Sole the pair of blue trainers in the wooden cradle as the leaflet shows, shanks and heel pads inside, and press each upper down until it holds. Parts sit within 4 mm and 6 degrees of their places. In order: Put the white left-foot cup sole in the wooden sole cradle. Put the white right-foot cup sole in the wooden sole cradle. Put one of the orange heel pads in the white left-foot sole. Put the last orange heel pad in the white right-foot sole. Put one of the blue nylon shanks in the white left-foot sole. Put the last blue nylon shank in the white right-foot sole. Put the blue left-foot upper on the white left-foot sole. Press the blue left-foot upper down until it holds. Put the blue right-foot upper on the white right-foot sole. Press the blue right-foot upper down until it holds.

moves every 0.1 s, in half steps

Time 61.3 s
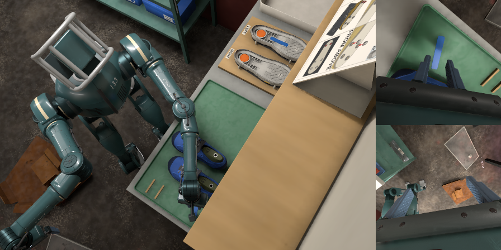C569 R325822257501600500419501441110e370776316 L461865291496599483402499521032e458806376

hold
hold
hold
L501518497500500500496
L498536494
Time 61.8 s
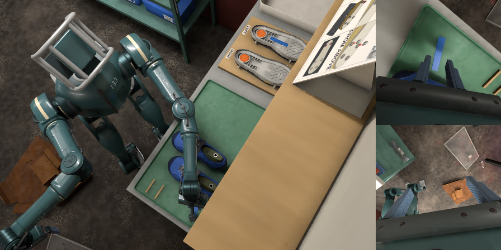C569 R325822257501600500419501441110e370776316 L461866291496598483402500521028e457807375

L498546494
L498544494
L501536497
L499526498
L500514500
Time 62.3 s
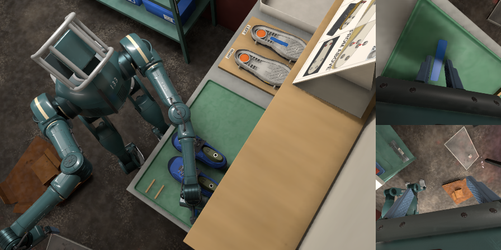C569 R325822257501600500419501441110e370776316 L461876290496598483402500521028e453812373

hold
hold
hold
L500500500500500500472
hold
hold
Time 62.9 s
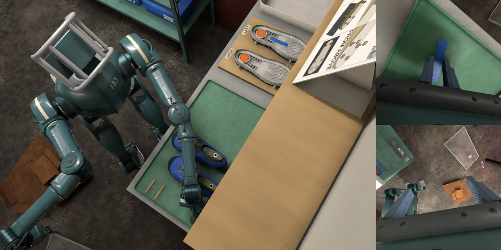C569 R325822257501600500419501441110e370776316 L461877290496598483402500521018e453813373

hold
hold
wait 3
L500486500
L500460500
L502426503500498500500
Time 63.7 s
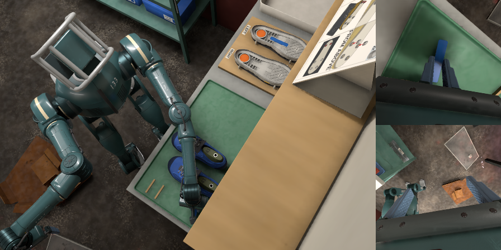C569 R325822257501600500419501441110e370776316 L461874290496598483402500521017e454811374

L507394510
L509380518500496500500
L511382528501494502500
L518400543501492502500
L532422563500488500500
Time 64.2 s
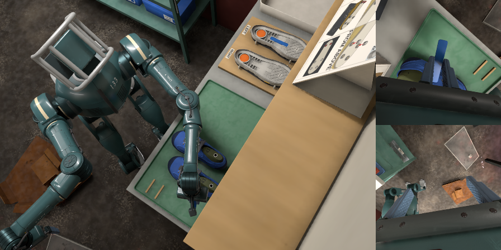C569 R325822257501600500419501441110e370776316 L463847295497598483402500518017e465797381

L542450583500482500500
L550476599501478502500
L555496610501476502500
L559506617501476502500
L560512621501476502500
